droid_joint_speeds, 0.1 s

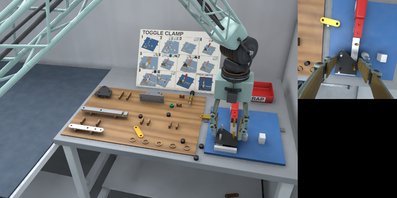R joints 78 53 85 0 42 -44, 212 -874 55, 0 0 -100, -56 -83 0, 77. Torso joints 154. Base. Camera -472 -406 744, 81 -20 -55, -28 -96 -6

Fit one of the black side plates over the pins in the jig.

[0.00, 0.00, 0.00, 0.00, 0.00, 0.00, 0.51, 0.000, 0.000, 0.000, 0.00]
